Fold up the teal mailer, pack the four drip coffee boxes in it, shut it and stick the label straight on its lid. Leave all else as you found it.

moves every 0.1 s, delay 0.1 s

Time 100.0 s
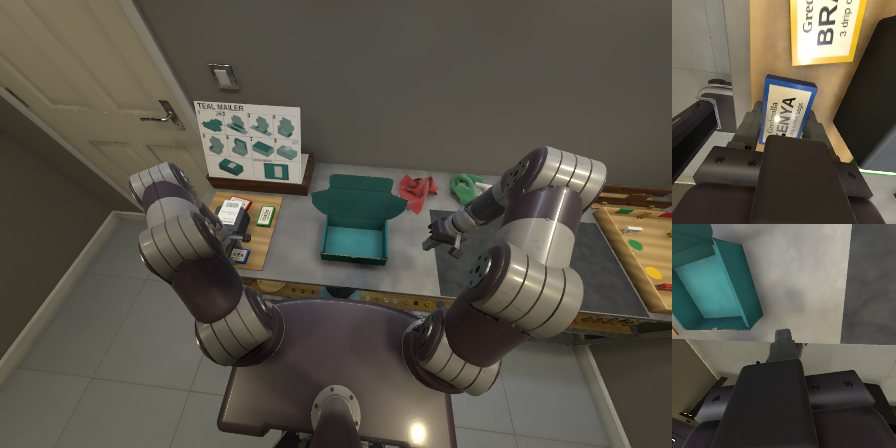C558 R574682338470595503595531491000e576567305 L400714342500600500514500599056e413592323 E506558

L513461501
L524459501
L534464502499502499500
L541472503499509499500
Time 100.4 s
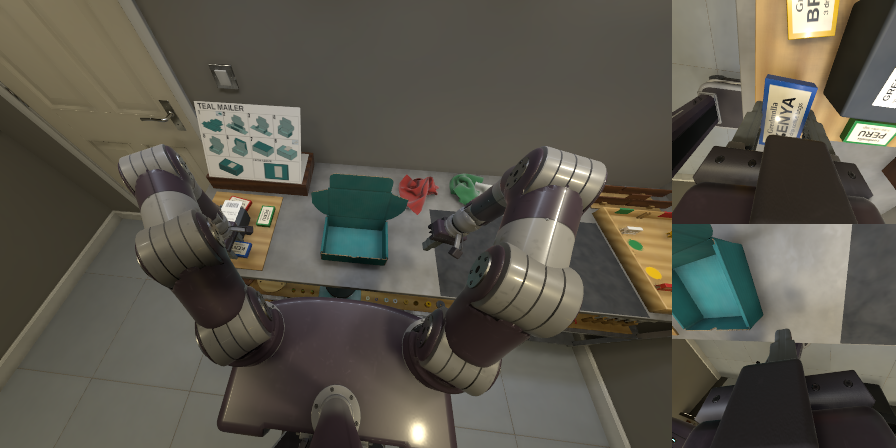C558 R573682338470595503595531491000e575567306 L409699344500600501515499599056e422577321 E506558

Re500500499 L546478504499516499500e531478505
L549484504500519499500
L550488505500519499500
L550492505500519499500
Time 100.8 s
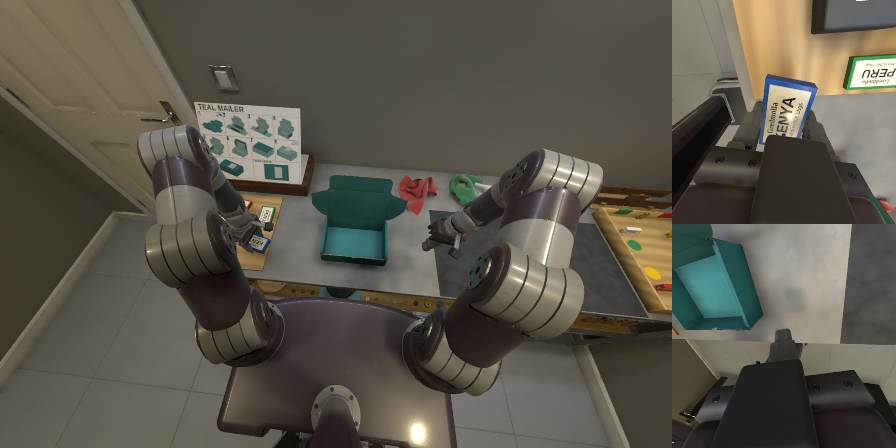C558 R573683338470595503595531491000e575569305 L429693346500600500540500592056e437570322 E506558

L551494506500520499500
L551496506500520499500
L550498505500519499500
L550499506500519499500
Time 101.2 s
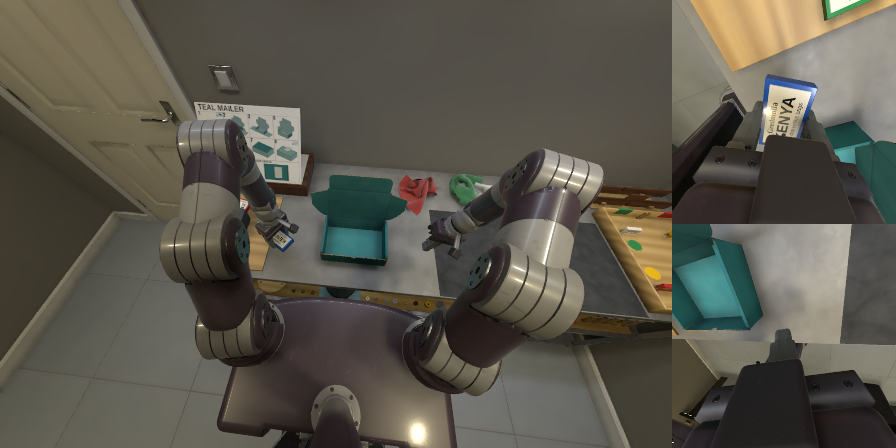C558 R573683338470595503595531491000e575568305 L451691349500600500565500576056e452568324 E506558

R500499499 L551500506500519499500
L552500506500520499500
L553500506500520499500
L552501505500519499500
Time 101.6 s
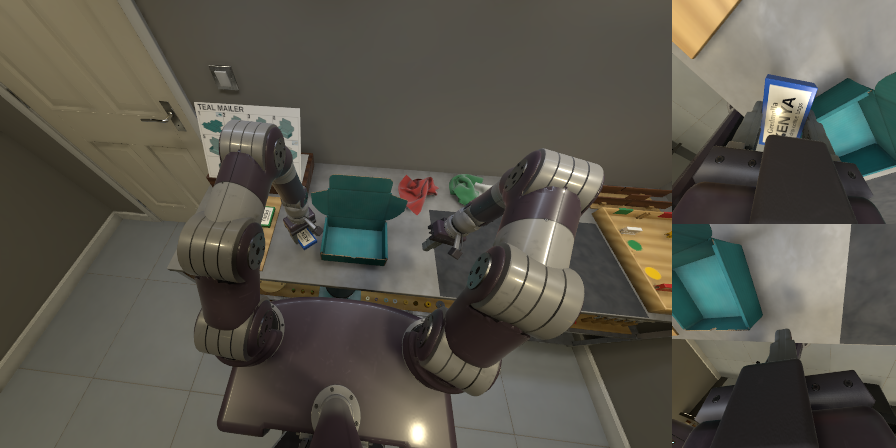C558 R573683338470595503595531491000e575568305 L476692353499600500586501551056e468570324 E506558

L551500505500519498500
L551499505500520498500
L551499505500520499500
L551501505500519499500
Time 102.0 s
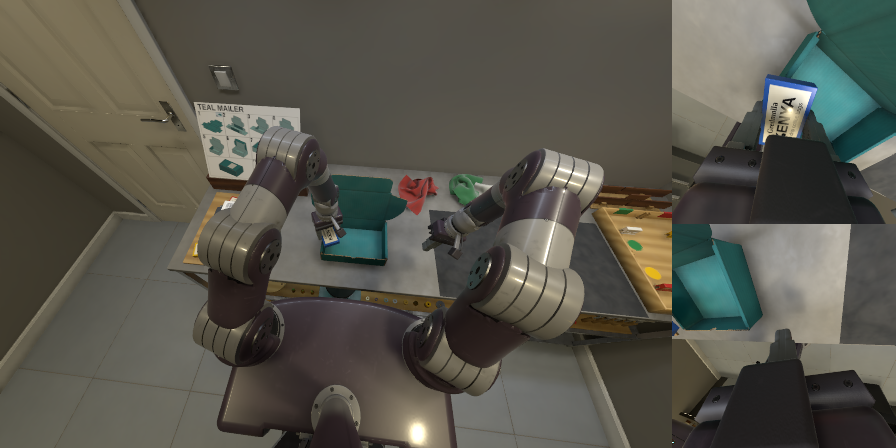C558 R573683338470595503595531491000e575568305 L496692355500600500596500528056e481574323 E506558

L551503504500519499500
L550503502500520499500
L548502501501519499500
L541503499501514499500
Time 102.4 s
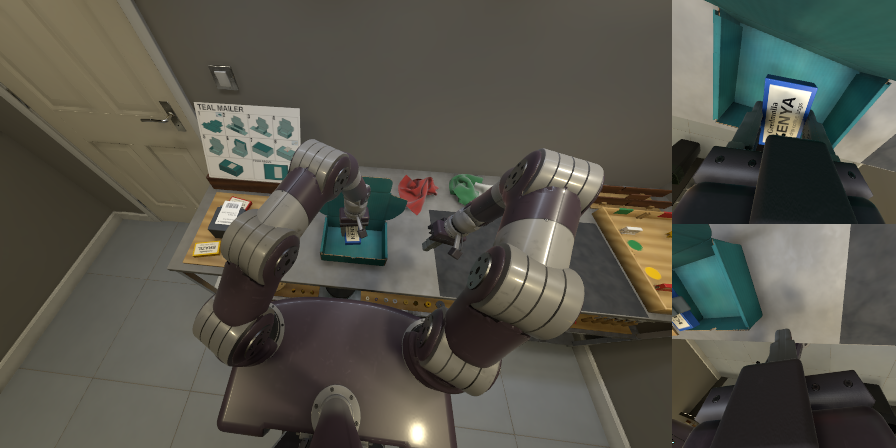C558 R573683338469595503595531491000e575568305 L520693357499600500600501497056e493580322 E506558

L532504498500509499500
L518502499
hold
hold
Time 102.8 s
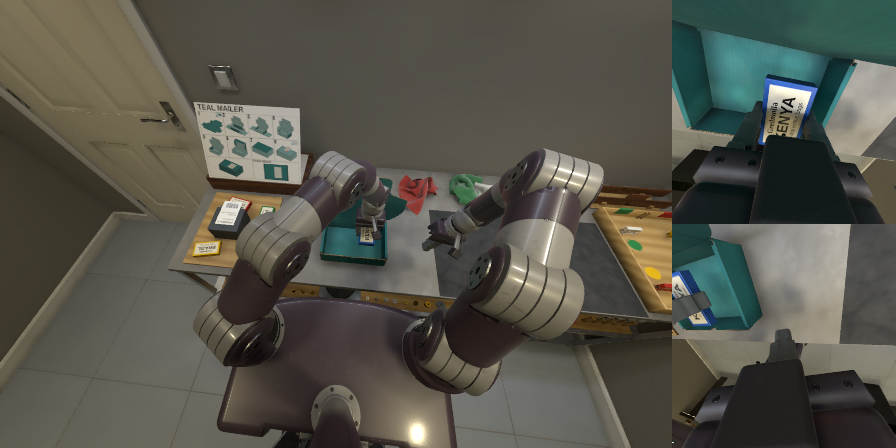C558 R573683338469595503595531491000e574568305 L526694357500600500600500491056e498584321 E506558

hold
hold
hold
L500520499500501500500
L500541498
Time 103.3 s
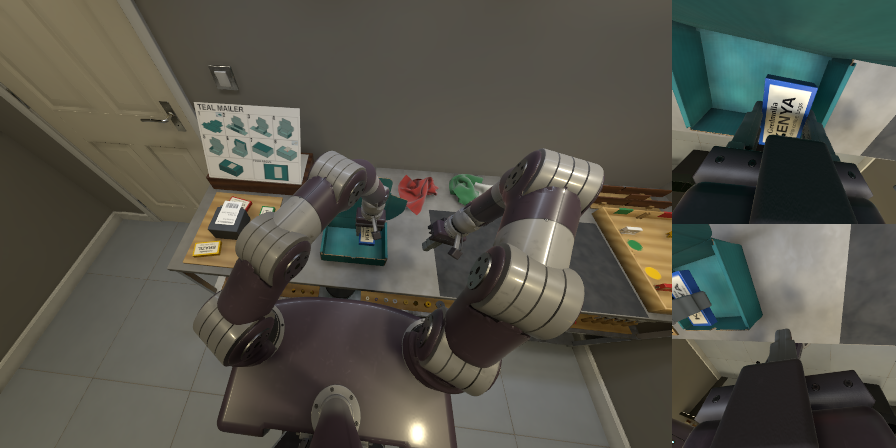C558 R573683338469595503595531491000e575568305 L526695357500600500600500491056e499587322 E506558

L500549498
L499546498501500499500
L498532498
L498516498
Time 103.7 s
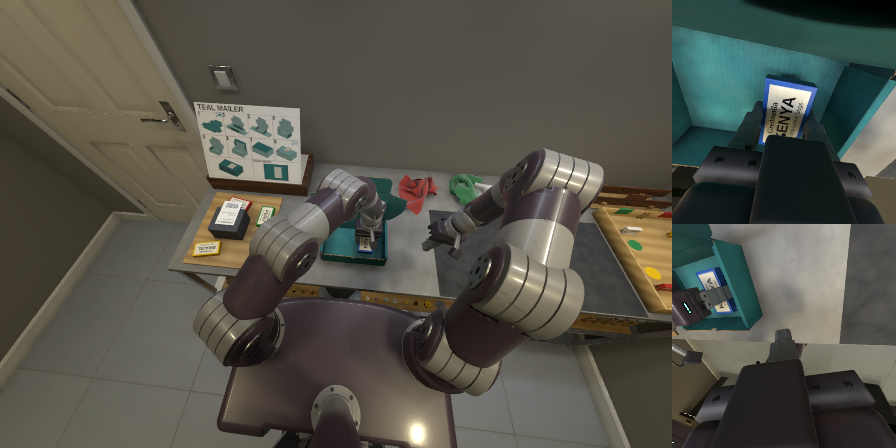C559 R573683338469595503595531491000e575568305 L526716356500600499600500490056e501602324 E506558

L499505499
L499501500500500500517
L498499500500500500500
L498499500
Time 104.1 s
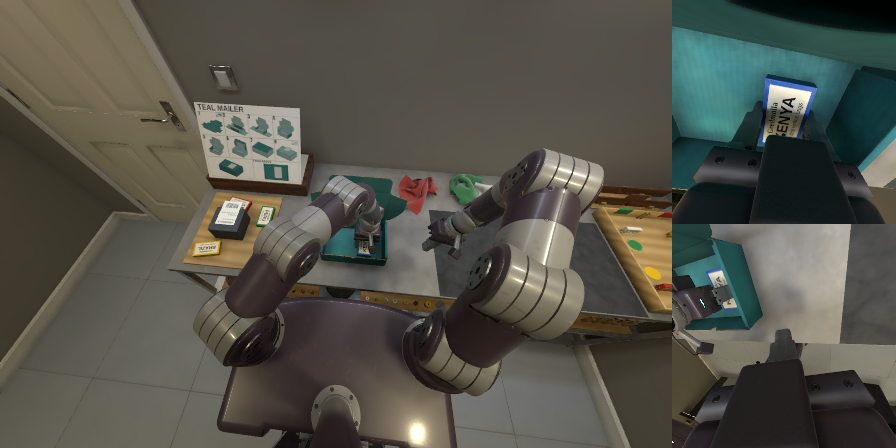C558 R573683338469595503595531491000e575568305 L526718356500600500600500490073e501603325 E506558

hold
L498496499
L493478499
L485460499
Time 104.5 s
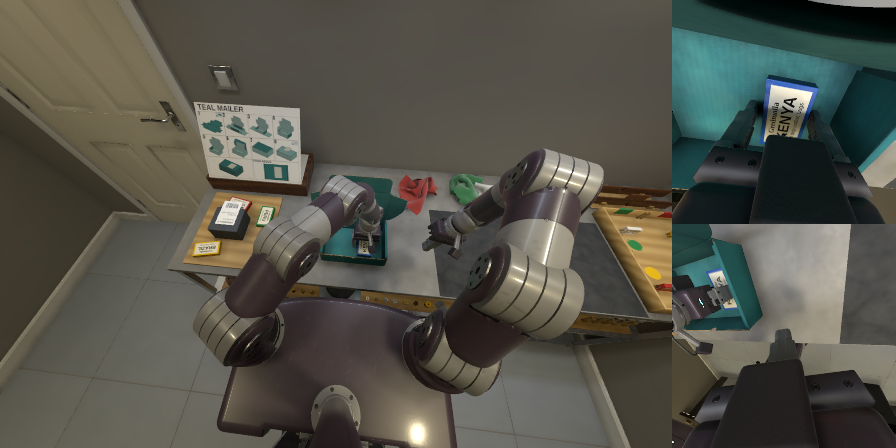C558 R573683338469595503595531491000e575568305 L525717356500600499600500490073e500599325 E506558

L472457498
L460462496
L453469496
L450476497500501501500
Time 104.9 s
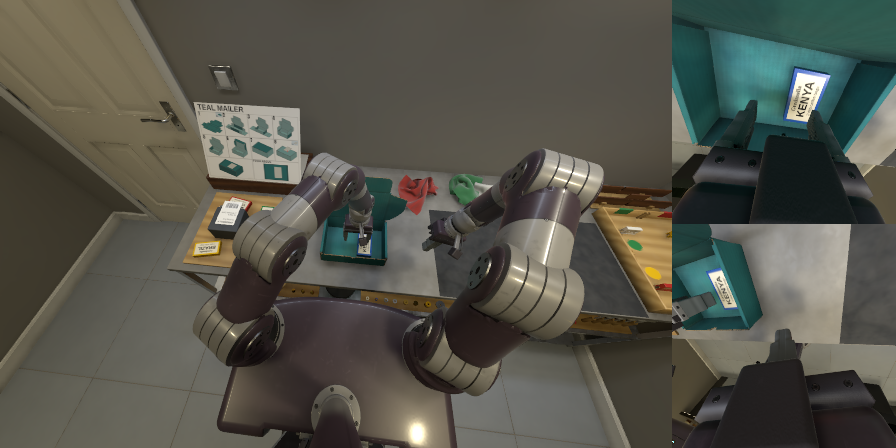C558 R573683338469595503595531491000e575568305 L512699356501600500600499490073e490581324 E506558

L448482497500506501500
L446485498499512501500
L446488497499515501500
L447490497500515501500
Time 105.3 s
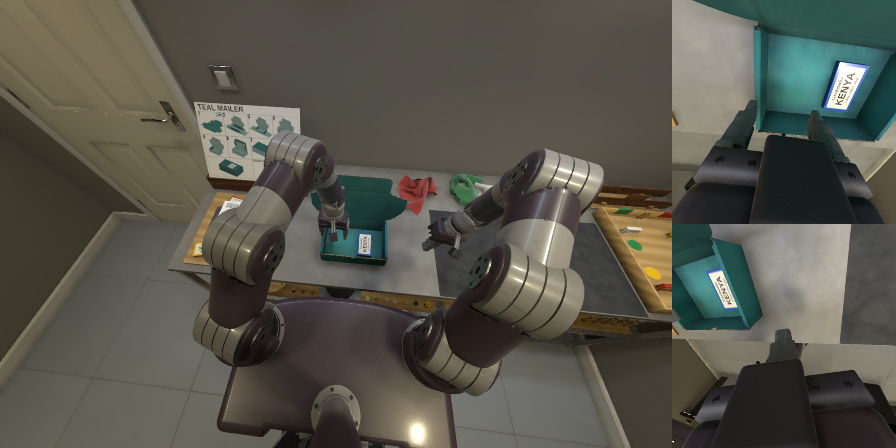C558 R573683338469595503595531491000e575568305 L490692355501600500598499478073e475572324 E506558

L446492497500515501500
L445494496499515501504
L443497496500515501500
L442499496500515501500
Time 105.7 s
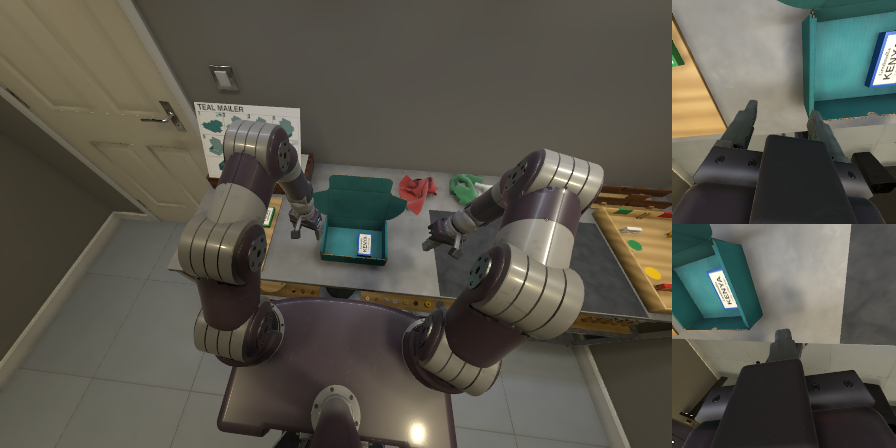C558 R573683338469595503595531491000e575568305 L464689353502600500589499454077e460568324 E506558

L443500495500515501500
L444501496500515501500
L445501497500514501500
L445500497500514502504
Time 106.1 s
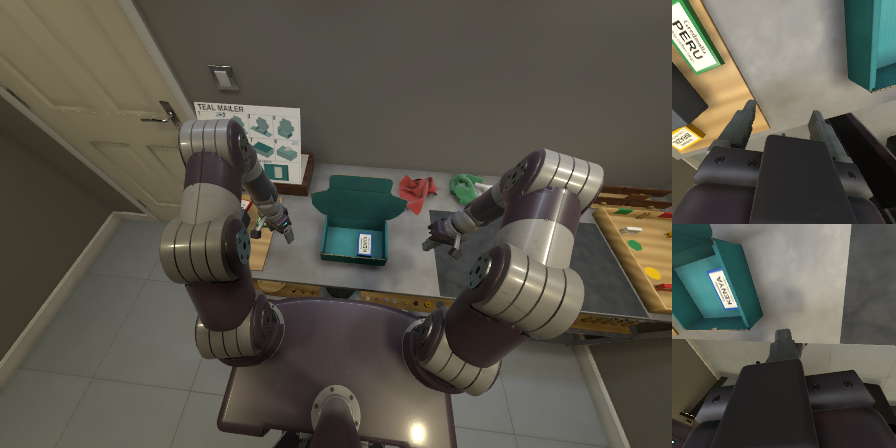C558 R573683338469595503595531491000e575568305 L443689352502600500578498438077e444569323 E506558

L444501496500515502500
L444501497500515501500
L445501498500515501500
L445502498500515501500
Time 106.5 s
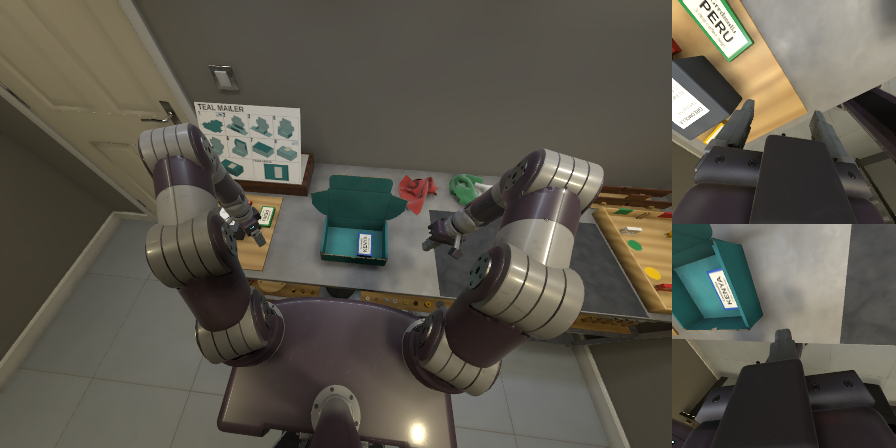C558 R573683338469595503595531491000e575568305 L419690351502600500563499422081e429571321 E506558

L445503498500515501500
L445503498500515502500
L445503497500515502500
L445503497500515501500
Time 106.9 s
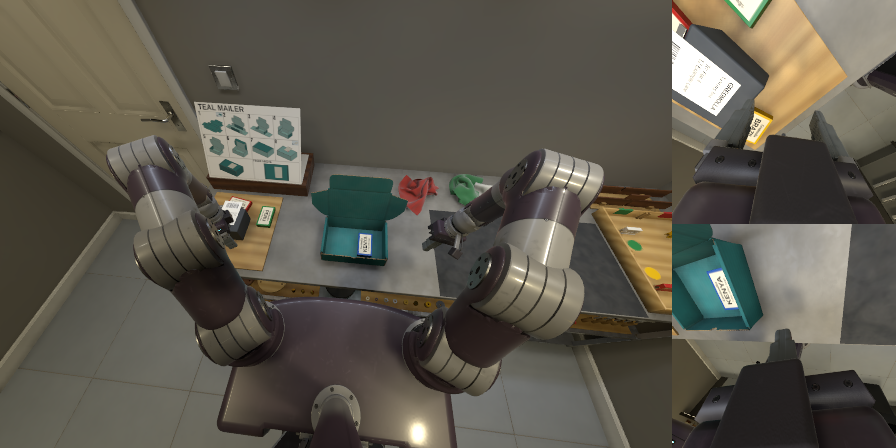C558 R574683338469595503595531491000e575568305 L392692350501600499541499409081e415577318 E506558

L445504497500515501500
L447505496501515501500
L457507497501515501500
L469507498500514501500
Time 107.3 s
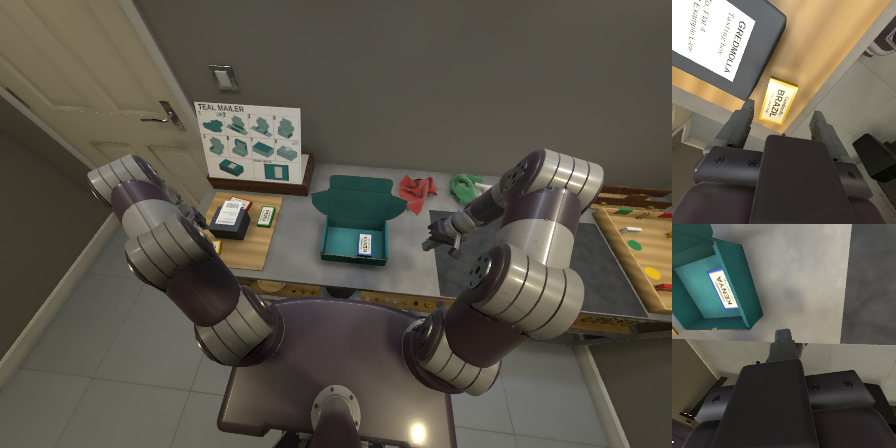C558 R574683338470595503595531491000e576568305 L371694349501600499519499402081e404586315 E506558

L483504499500508501500
hold
hold
hold
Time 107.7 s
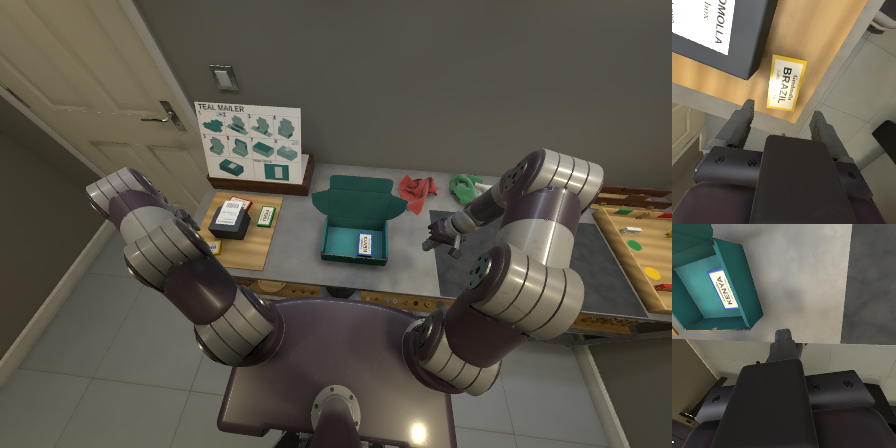C558 R574683338470595503595531491000e576568305 L366696348501600499512499401081e401589315 E506558

hold
hold
L501499500
hold
hold
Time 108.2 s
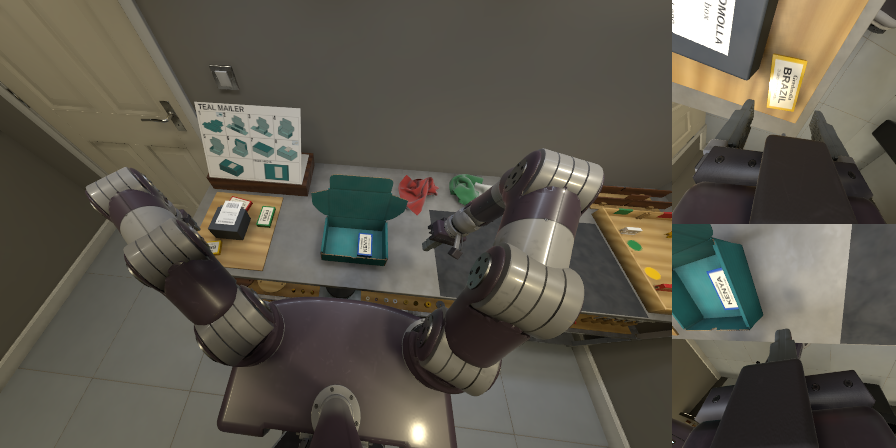C558 R574683338470595503595531491000e576568305 L366696349500600499512499401081e402589315 E506558

hold
L501517500
L501535501501500501500
L501542501
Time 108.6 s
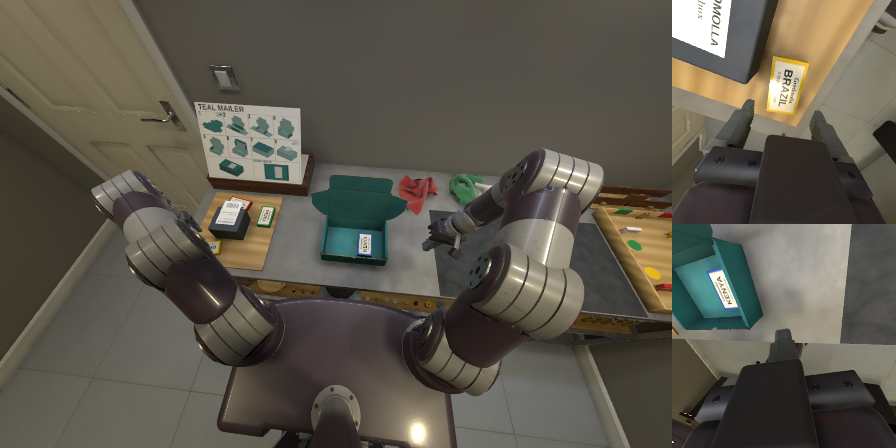C558 R574683338470595503595531491000e576568305 L366706349500600500512500401081e400595317 E506558

L501540501
L501528501
L500514500
hold
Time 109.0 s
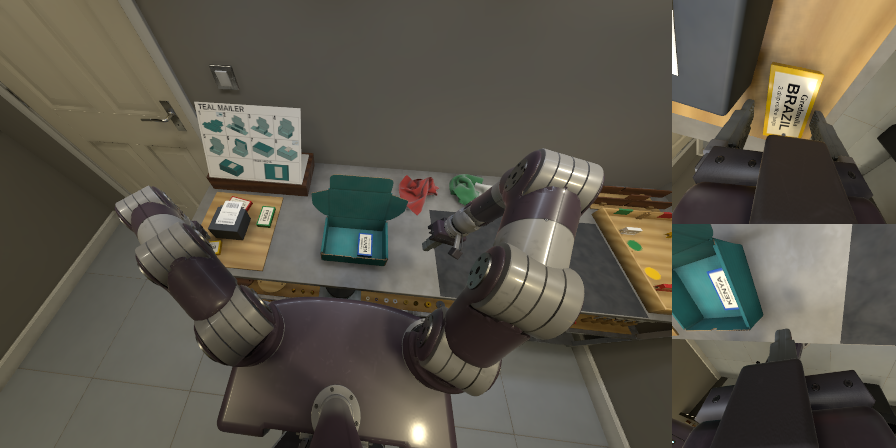C558 R574683338470595503595531491000e576568305 L366716350500600500512500401081e399606318 E506558

L501500498
hold
L501499499500500500503
L500499500
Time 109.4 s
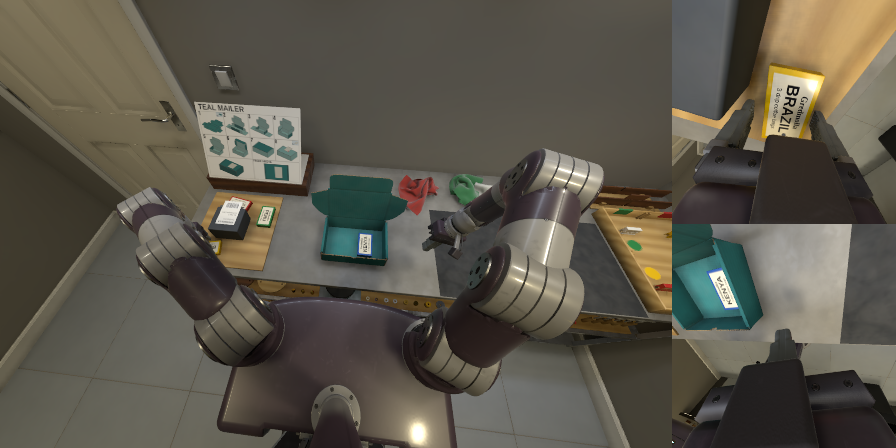C558 R574683338470595503595531491000e576568305 L366717350500600500512500401083e399606318 E506558

L500499500500500500495
hold
hold
L501499498501500501471
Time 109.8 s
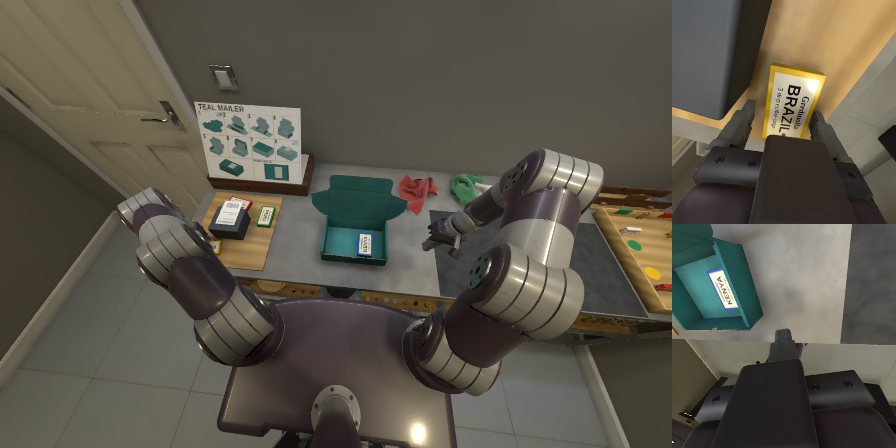C558 R574683338470595503595531491000e576568305 L366717350500600500512500401078e399607318 E506558

hold
L501498499500500500500
hold
L500487499
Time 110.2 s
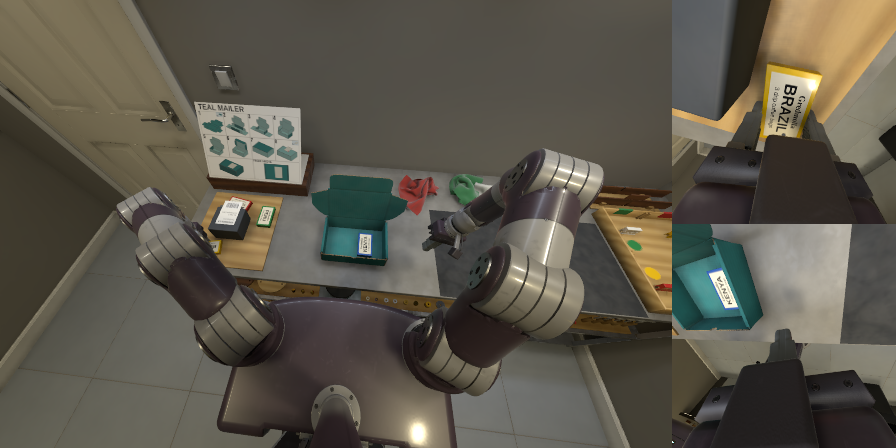C558 R574683338470595503595531491000e576568305 L366717350499600500512500401056e399606318 E506558

L501466498500500500490
L501451498
L501447499
L509453499499499499500
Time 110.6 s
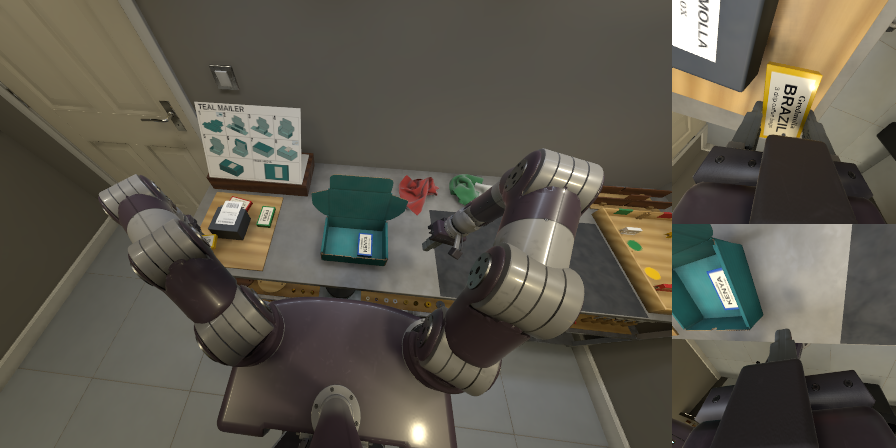C558 R574683338470595503595531491000e576568305 L366699350499600501512501401056e402591316 E506558

L523464498499497499500
L536476499500493500500
L545486500500490499500
L551493501499488499500
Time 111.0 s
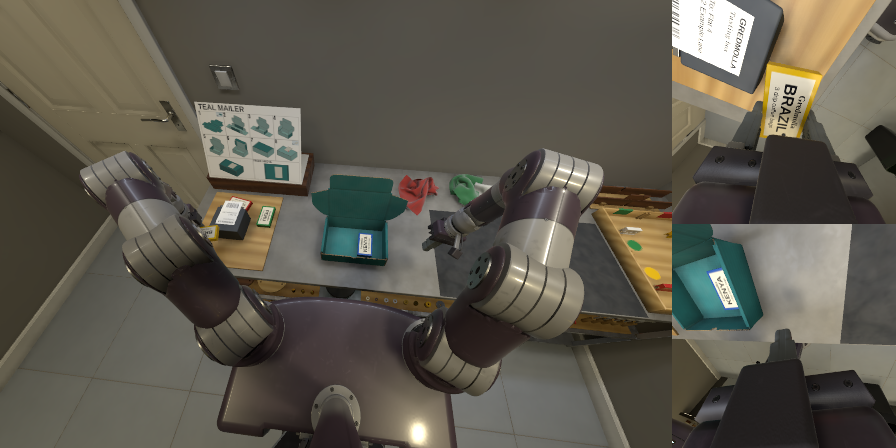C558 R574683338470595503595531491000e575568306 L383687350499600501524501403056e411577315 E506558

L553497500499487499500
L553498500500487499500
L553498500500487499500
L554498501500487499500
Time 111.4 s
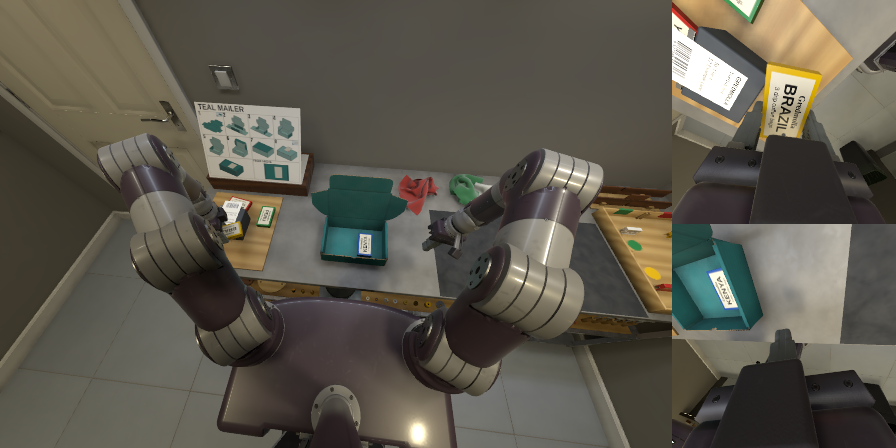C558 R574683338470595503595531491000e575568305 L403687351499600500541500409056e423571318 E506558

L553497501500487499500
L552498501500487499500
L551500500500487499500
L551500501500487499500
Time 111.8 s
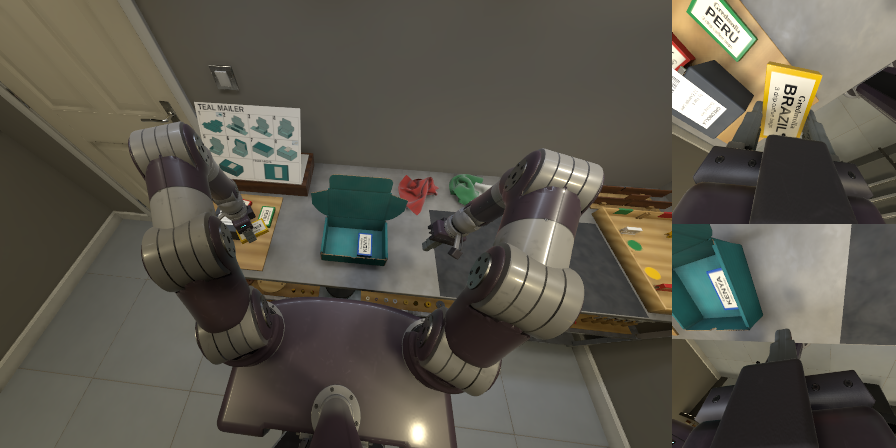C558 R573683338470595503595531491000e575568305 L428687352498600500560501420056e436568320 E506558

L551501500500487499500
L552502500500487499500
L552502499500487499500
L552501499500487499500
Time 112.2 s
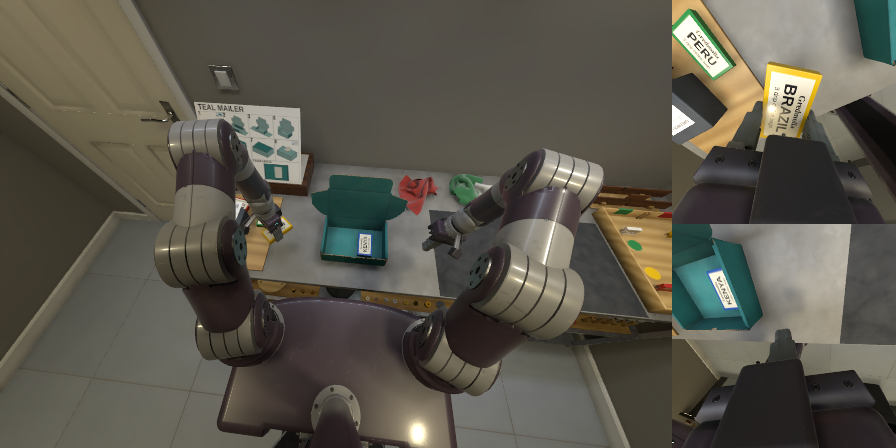C558 R573683338470595503595531491000e575568305 L448687352498600499573501432056e451567322 E506558

L551501500501487499500
L552501500501487499500
L553501500500487498500
L553501501500487498500
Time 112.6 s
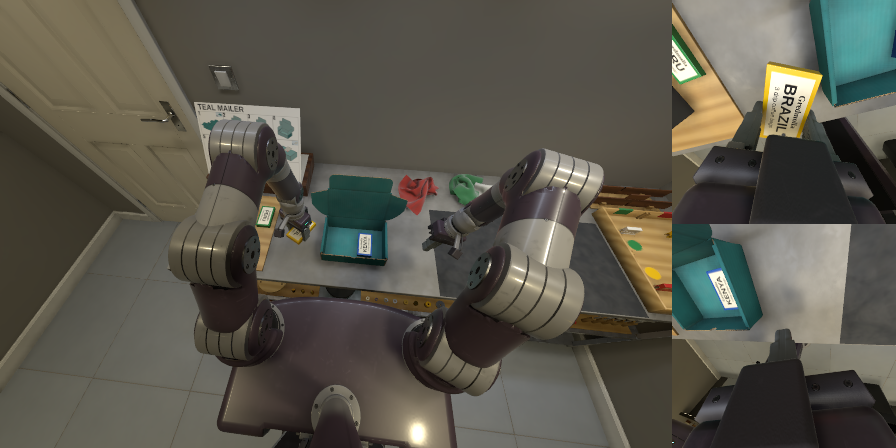C558 R573683338470595503595531491000e575568305 L470688353498600500585501448056e465568322 E506558

L552501500500487499500
L553501500500487499500
L553503498500488499500
L552504498500487499500
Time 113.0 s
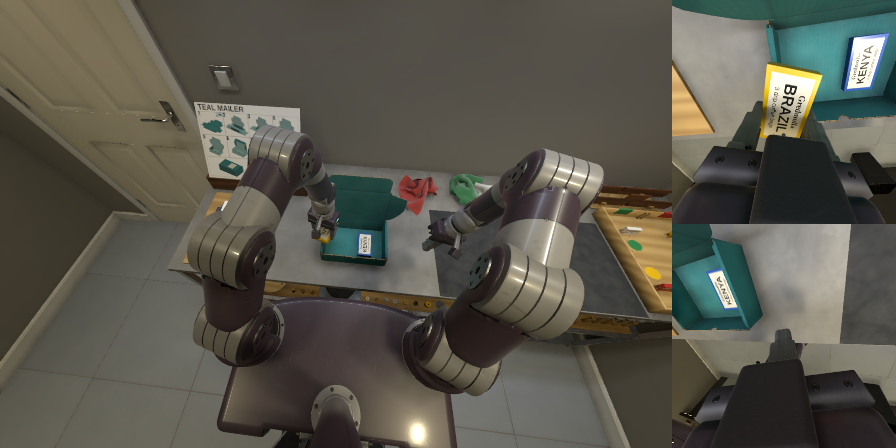C558 R573683338470595503595531491000e575568305 L493689353498600499594502465056e479572321 E506558

L552503499500487498500
L552504499500487498500
L551506498501487499500
L546507497501490499500
